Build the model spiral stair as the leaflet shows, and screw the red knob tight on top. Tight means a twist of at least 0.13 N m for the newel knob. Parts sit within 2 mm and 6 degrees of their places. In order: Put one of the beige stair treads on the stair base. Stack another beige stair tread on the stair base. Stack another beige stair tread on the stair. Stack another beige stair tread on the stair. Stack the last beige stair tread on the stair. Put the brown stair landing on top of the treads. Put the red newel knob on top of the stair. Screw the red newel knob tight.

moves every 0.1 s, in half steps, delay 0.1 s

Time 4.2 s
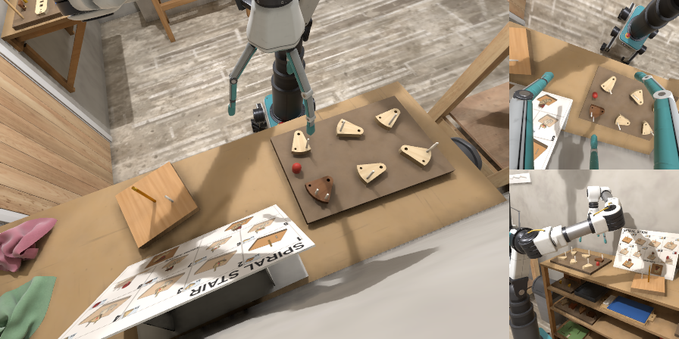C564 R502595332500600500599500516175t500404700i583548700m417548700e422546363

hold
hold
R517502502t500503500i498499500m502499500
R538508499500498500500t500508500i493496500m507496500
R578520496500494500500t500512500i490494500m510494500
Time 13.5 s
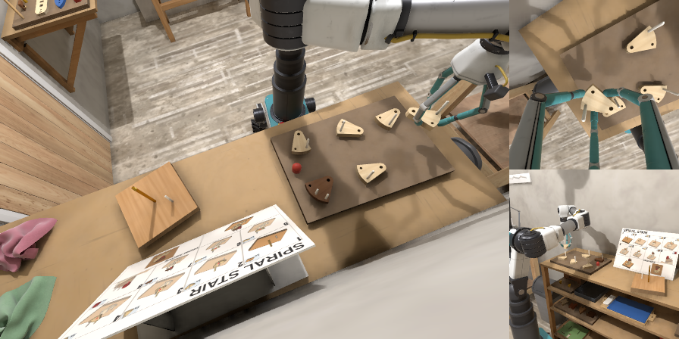C564 R597628340500600500421500561041t500474698i523514699m476514699e509560351

Rt500516496i475488491m525487491
R499498503m526486491
R485496501500498500500
R465492499500494500500
R429488491500488500500
R395484487500484500500
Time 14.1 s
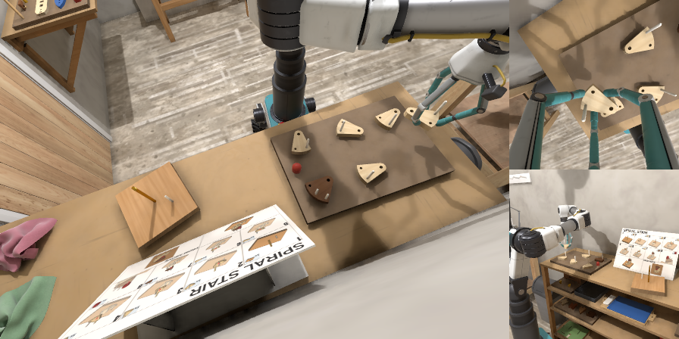C564 R595627339500600500420500561041t500474698i523514699m476514699e507560350

R365480483499482498500
R351476481501480497500
R344476481501478497500i474488491m527487490e344490485
R342476482500476500500e343492497
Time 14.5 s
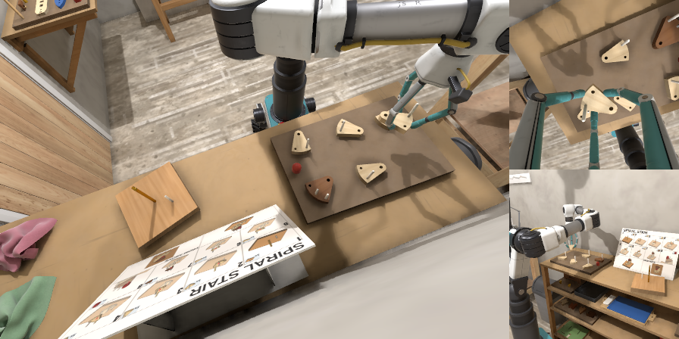C564 R576625336501600499415502553041t500474698i523514699m476514699e486559345

R342476482500476500500
R343476484500478500500
R344476481500478500500
R344476481498478501500
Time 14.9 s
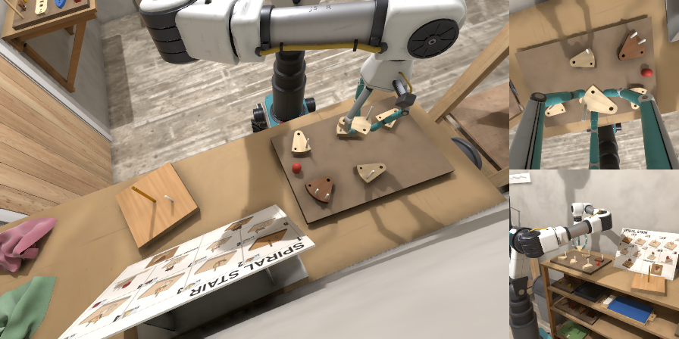C564 R549621332503600499409503541041t500474698i523514699m476514699e459558346

R344476481498478501500
R344476481498478501500
R344476481500478500500
R344476481500478500500e375506568
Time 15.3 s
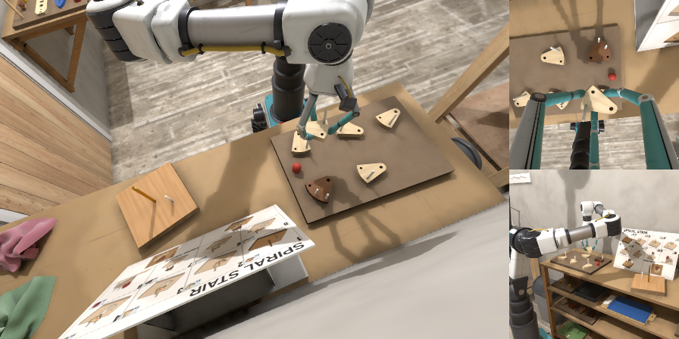C564 R523617329504600498404504529041t500474698i523514699m476514699e435559352

R342480482500476500500t500515496i474489491m527488490
R342482482498476501500
R342486482498478501500
R344490481498478501500t500516496i473489491m528487490
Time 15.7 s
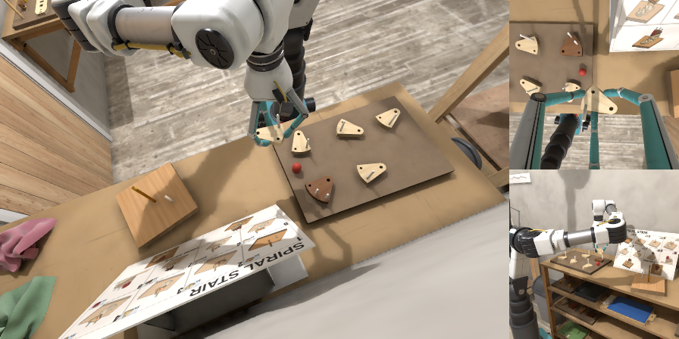C564 R496614325505600498401505515041t500474698i523514699m476514699e415560364

R344494481498478501500
R342498482498478501500
R342500482497478499500
R341500480497478499500t500515496m527488490
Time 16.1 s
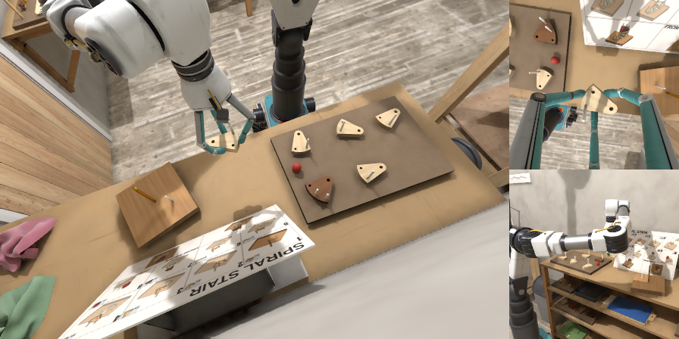C564 R470613321506600498400506503041t500474698i523515699m476514699e400564378

R342498482497476499500
R344498481498476501500
R348500481496478502500
R359500484496480502500m529488490
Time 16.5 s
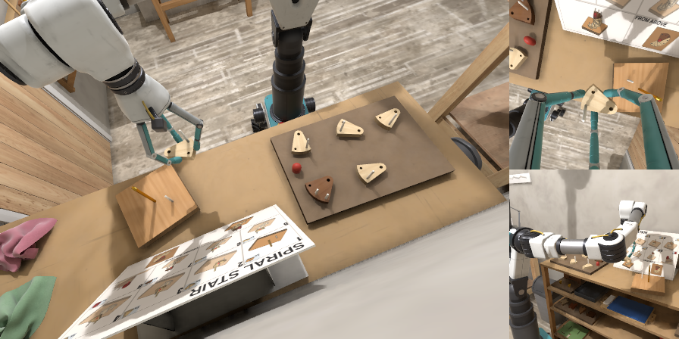C564 R443613317507600497401507489041t500474698i523515699m476515699e391567390

R389498488496484502500
R421498493498488501500
R457496496
Ri473489491m528489491
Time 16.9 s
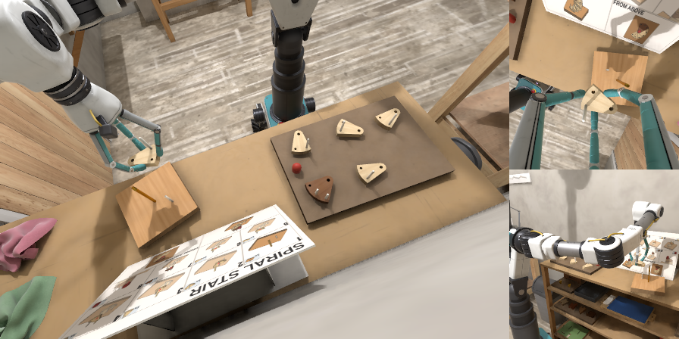C564 R423614314508600497402507479041t500474698i523515699m476515699e387568396

hold
hold
hold
hold
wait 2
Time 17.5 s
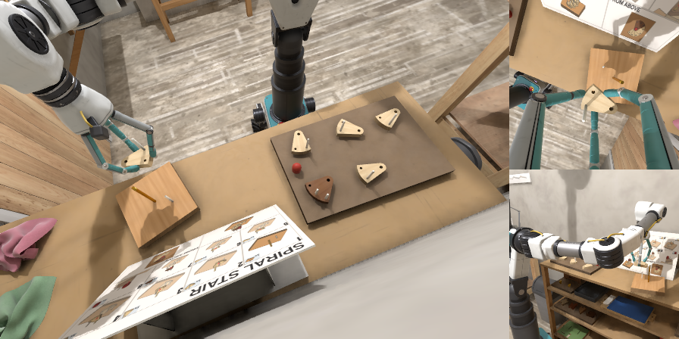C564 R420614314507600497403506478041t500474698i523515699m476515699e387568397

hold
hold
Rt500514497i473490491m528489490
R504496503
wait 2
R504498495t500512497i475490492m527490491e501494497
R506498485t500511497m526491491
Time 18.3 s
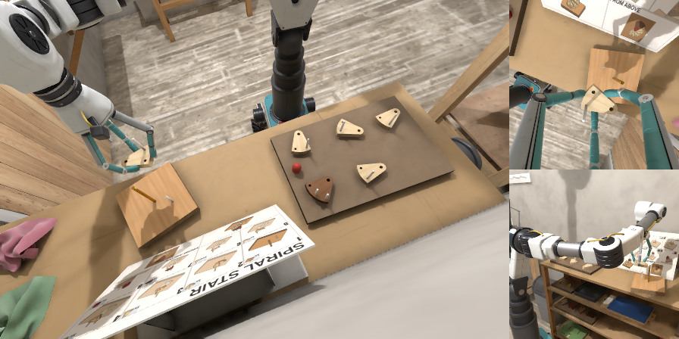C564 R421614314507600497403506478041t500475698i523515699m476515699e387568397

R509500470t500511498i476491493m526491492
R513502457t500510498i476491492
R514502447
R515502444
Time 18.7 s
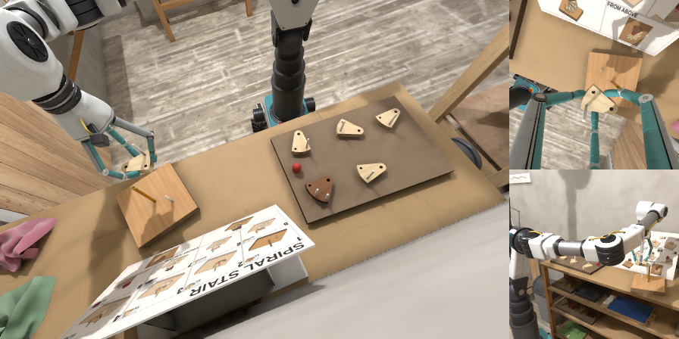C564 R422614310507600497403507478042t500475698i523515699m476516699e389567393

R512502455t500509498i477491493m524491492
R508500468
R505502484i477492493
R503504494m524492493
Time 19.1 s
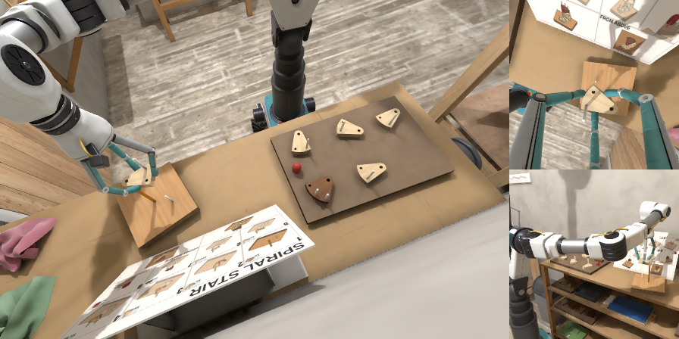C564 R423615301507600497403507478042t500474698i523515699m476516699e393566386

R503506501t500508498
R502506504
R502508504
R502512504
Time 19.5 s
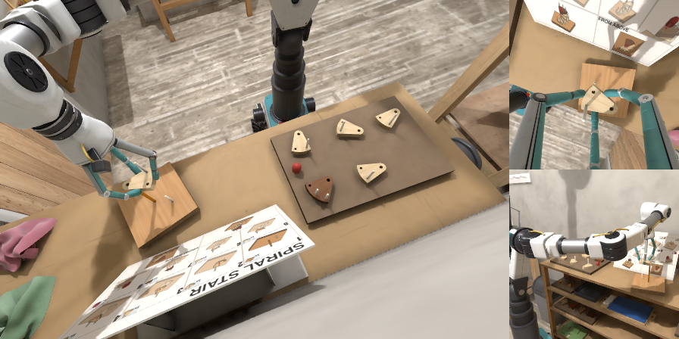C564 R424616300507600497403506478042t500474698i523515699m476516699e394566386

R501508502500502500500
R501504502
hold
R504498503
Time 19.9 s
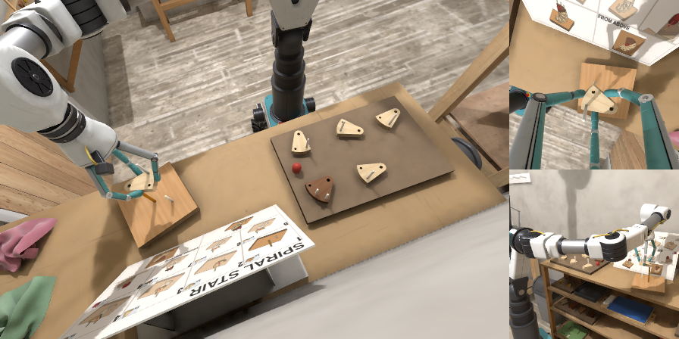C564 R423618300507600497402506479042t500474698i523515699m476516699e393567386

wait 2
R502502504
R502508504
R502512504
R502512504
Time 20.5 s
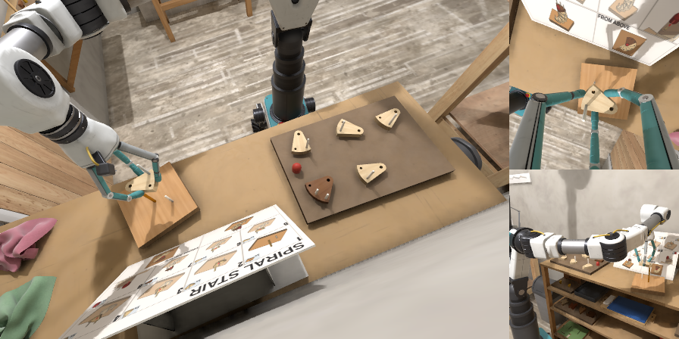C564 R424619300507600497402506479042t500474698i523515699m476516699e393567386

R502508504
hold
hold
Rm525491492
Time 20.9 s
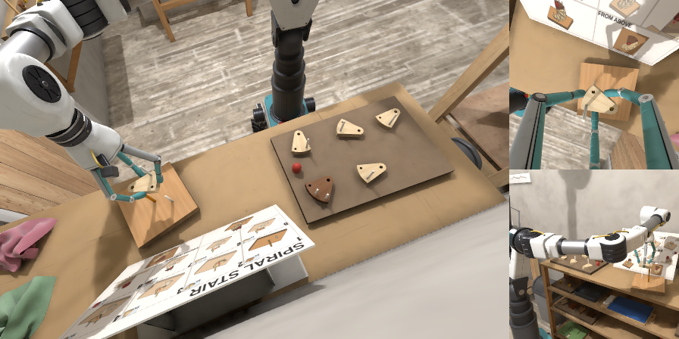C564 R424621300507600497402506479042t500474698i523515699m476516699e393568386

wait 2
R504506500504500507500
R508516498507498512500
R508534498508498514500i476492492
R507548501i475492492
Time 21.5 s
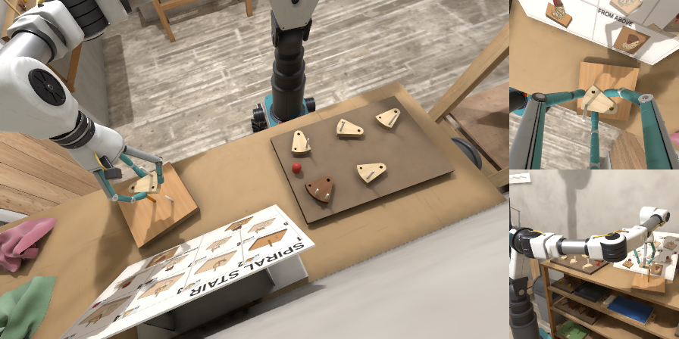C564 R424622300505600498402504479042t500474698i523515699m476516699e394568385

R504554503i474491491
R504552503t500509498i475491492
R504548503i475492492
R502546504
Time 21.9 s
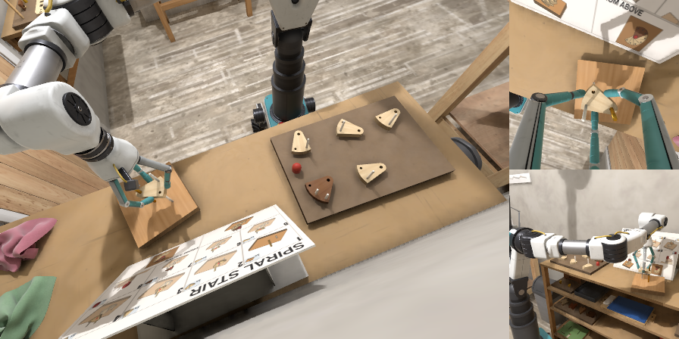C564 R424631300500600501402501478042t500474698i523515699m476515699e395570384

R502552504e498510501
R502556504500498500500i476492492
R504548503499498503500
R505536504
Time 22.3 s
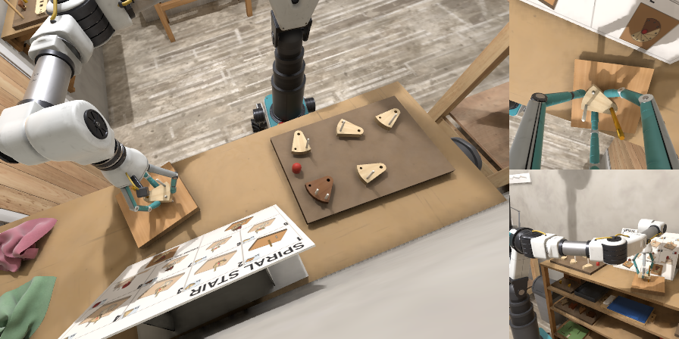C564 R424640300500600501402500478042t500474698i523515699m476516699e394572384

hold
R504506503498500501500
Rt500507499m525491492
Rt500506499i482493495m519493495
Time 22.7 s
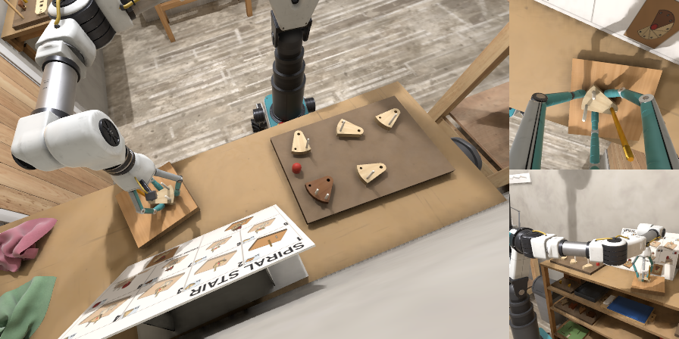C564 R424645300499600500403499478042t500475698i523516699m476516699e394573384

Rt500502500i494498499m507498499
Rt500499500i501500500m500501500
R502498504t500499500i501501500m499501500
Rt500498500i501501500m499501500
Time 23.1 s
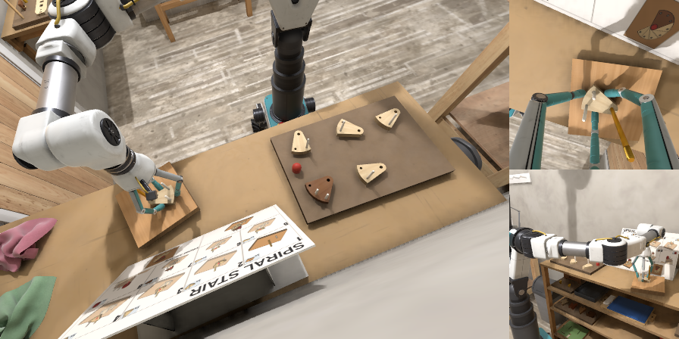C564 R424645300499600500403499478044t500474699i524517699m475517699e394573384

Rt500497500i501501500m499501500
Rt500496500i503502500m497501500
hold
Rt500497500i502500500m499500500
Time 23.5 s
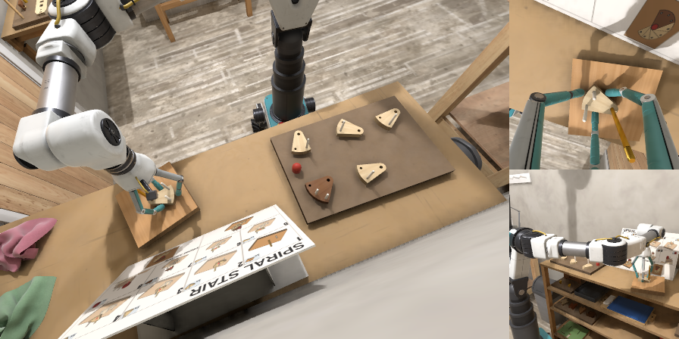C564 R424645300499600500403499478050t500471699i526518699m473518699e394573384

Rt500497500i501499500m499499500
Ri501499500
hold
Rt500499500
Rm499500500
Ri501499500
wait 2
R501482502
R501462502
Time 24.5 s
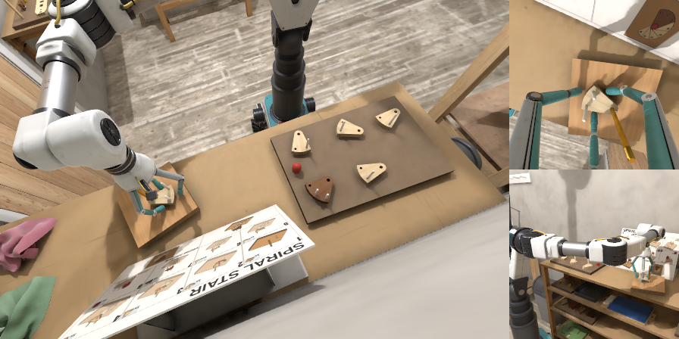C564 R424645300499600500403499478056t500466699i530517699m470517699e394573384

R503430501
R504402503
R502384504
R505376504
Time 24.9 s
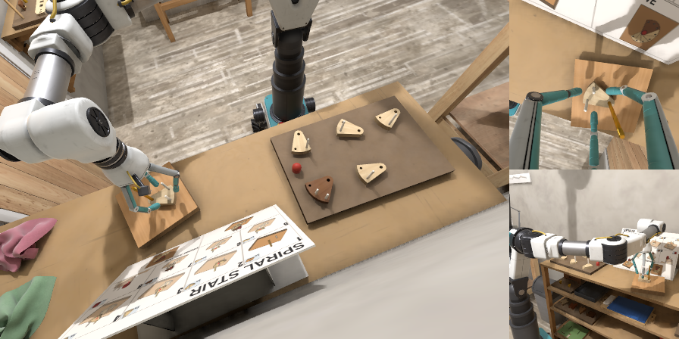C564 R424636300499600500403499478056t500466699i530517699m470517699e394571384

R523378504501490502500
R547390506501480502500t500496500i503502500m497502500
R588424511501472502500t500495500i505503500m496503500
R622462515502470499500m496502500e531482465
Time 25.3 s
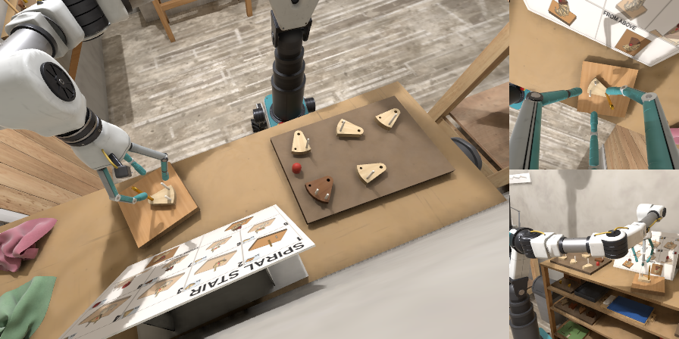C564 R427617300499600500404499473057t500465699i530517699m470518699e397565382

R646490516502468499500
R657504516502468499500
R660510517500466500500
R658514518500466500500
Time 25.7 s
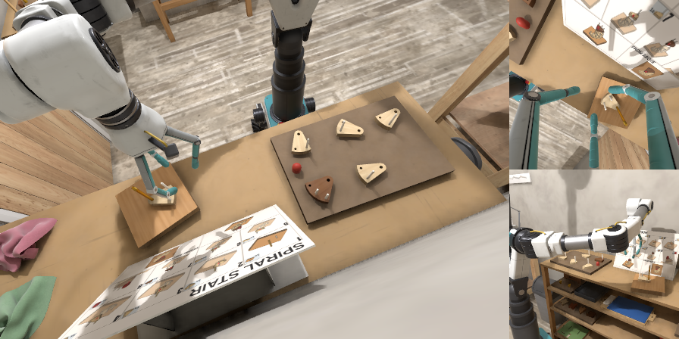C564 R448613302499600500410499457066t500461699i534520699m466519699e403562375

R658518518499466498500
R657520516501468497500
R658522518501468497500e575504441
R657522516502468499500e582502441
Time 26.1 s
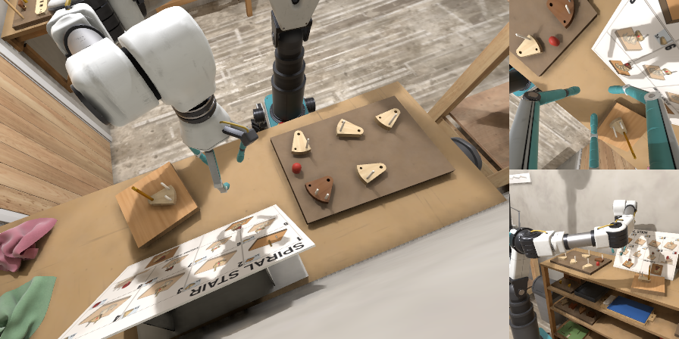C564 R474616305499600500420499440066t500461699i534520699m466519699e413563365

R658522518499466498500e587502443
R656522517499466498500e594502446
R656522517499466498500
R656522517499468498500
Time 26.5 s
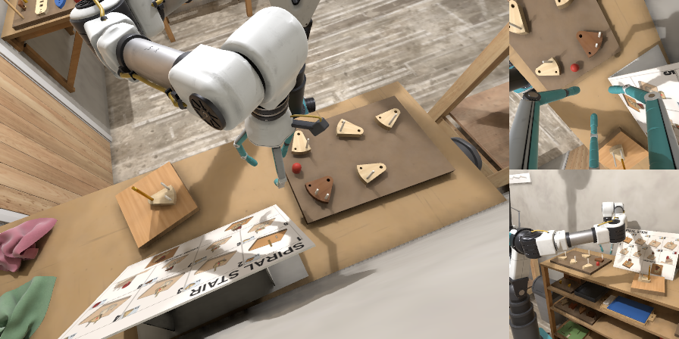C564 R500620307499600500433499426066t500461699i534520699m466519699e428563355

R658524518499468498500
R658524518499468498500
R658522518499466498500
R656522517499466498500
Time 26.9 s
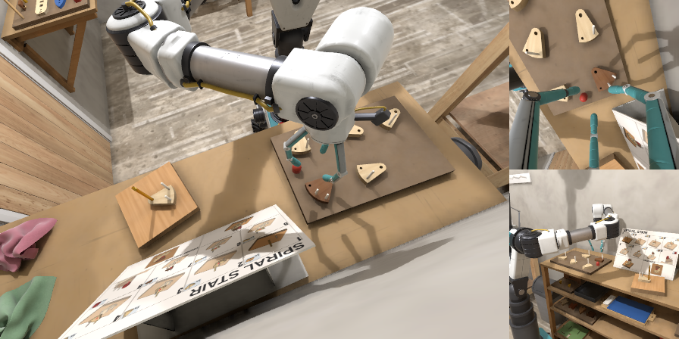C564 R526624310499600500448500415066t500461699i534520699m466519699e447564347

R650522516499468498500
R638522515499472498500
R610516513499478498500
R576510511499484498500
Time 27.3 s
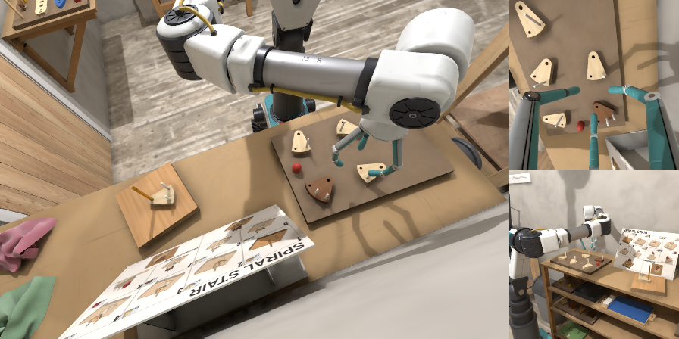C564 R551628312500600500465500407066t500461699i534520699m466519699e469565344

R542504506
hold
hold
hold
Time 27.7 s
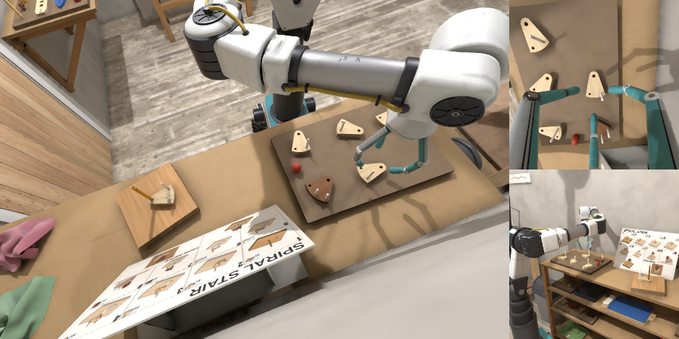C564 R561630313500600500471500404066t500461699i534520699m466519699e478566344

hold
hold
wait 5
R501510502
R501522502
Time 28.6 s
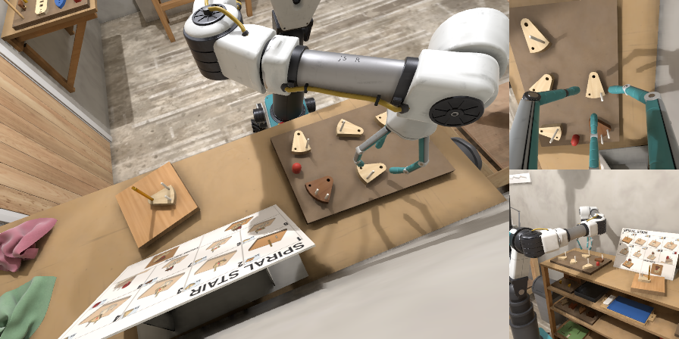C564 R561630313501600500471500404066t500461699i534520699m466519699e477566344

R502546499
R502564499
R502570499
R503566501
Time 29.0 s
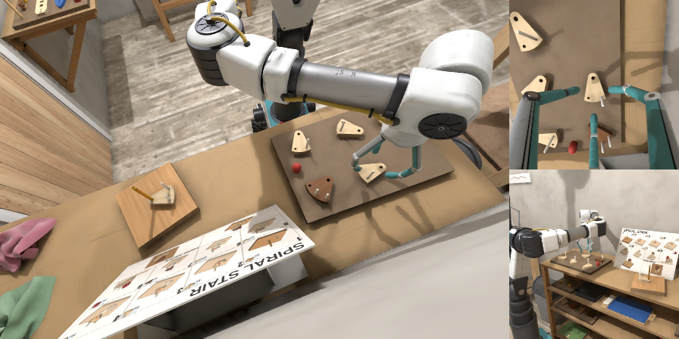C564 R561638313500600500471500404066t500461699i534520699m466519699e477569344

R501550502
R502536504
R501520502
hold
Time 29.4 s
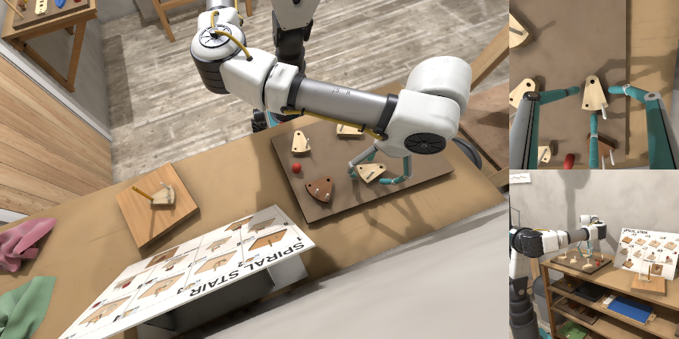C564 R561646313500600500471500404066t500461699i534520699m466519699e477574343

hold
Rt500502500i498499500m502499500
Rt500507500i493496500m507496500
Rt500511500i490495500m510494500
Rt500502500i496498500m504498500
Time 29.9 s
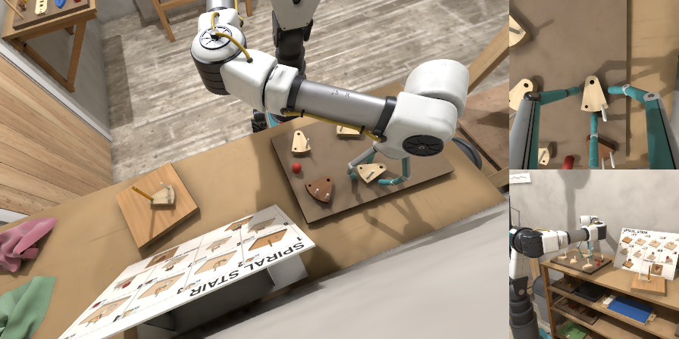C564 R561647312500600500471500404060t500464699i532518699m468518699e477575343

Rt500513498i483490496m517490496
Rt500503500i497498500m503499500
Rt500509498i489494497m511494497
Rt500520494i474485491m526485491
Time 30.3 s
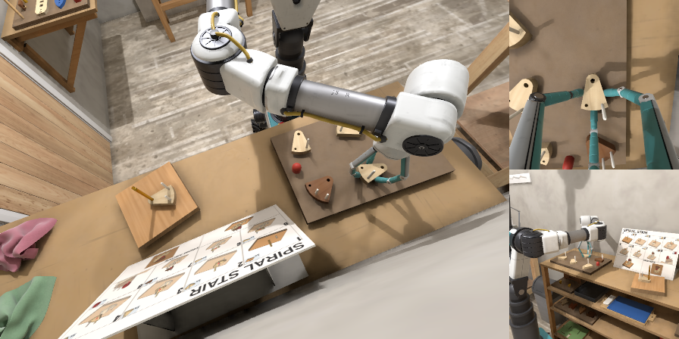C564 R561647312501600500471500404043t500471699i524514699m476514699e477575343

R501496502t500529490i463478484m536479484
R501482502t500526492i466479486m533481486
R502460504t500523493i468480487m531482487
R502426504t500521493i471481488m529483488
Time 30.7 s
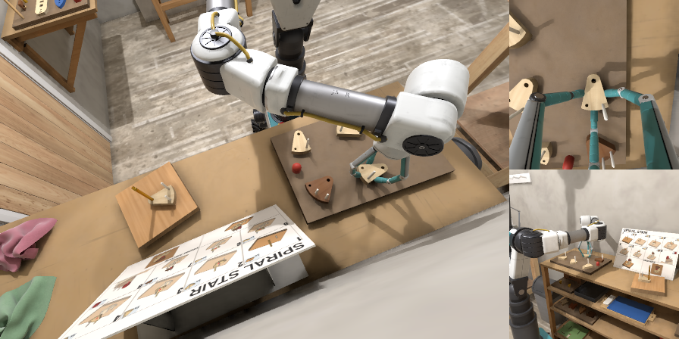C564 R561646312500600500471500404040t500474698i523515699m478513698e477575343

R500402504t500520494i472481489m528484489
R497404504i473482489m527484489
R495422503i471481489
R494452501
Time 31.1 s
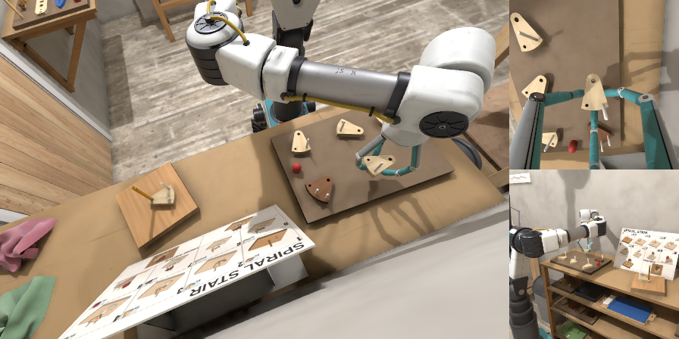C564 R561633313501600500471500404041t500473698i524515699m478513698e477568344

R498476501501500502500
R501490502
hold
Ri471481488m528485489
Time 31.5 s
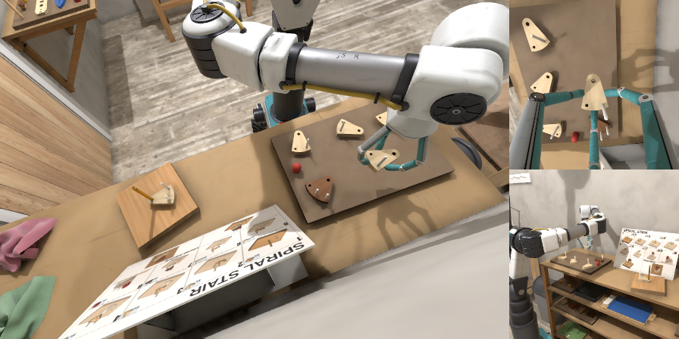C564 R560628312500600500471500404041t500473698i523515699m478513698e477565344

hold
R495496503500504500500
R480494502500512500500
R454490500500526500500
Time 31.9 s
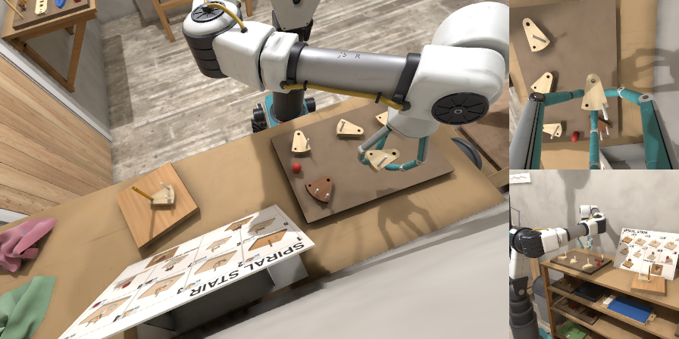C564 R560627312500600500471500404041t500473698i524514699m478513698e477565344

R422484499499542498500
R394478499501556497500
R374474498502568499500e378494514
R363474500504574498500e375490521
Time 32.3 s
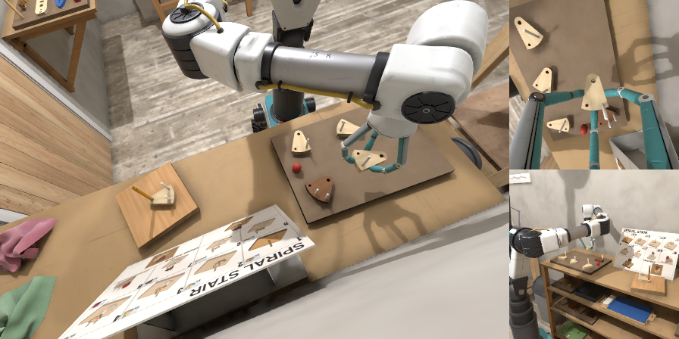C564 R549626312501600500452500412041t500473698i524514699m478513698e466565344

R360474499504576498500
R360474499504576500500
R360472499504576500500
R360472499504578500500
